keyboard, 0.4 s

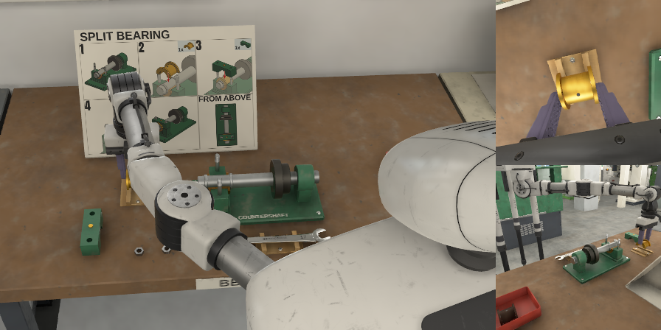R -218 961 1001, 0 100 0, 100 0 10, 47. Camera 1908, 2 68 73, 100 -3 0

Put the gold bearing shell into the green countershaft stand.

> d14 r40 s2 x10
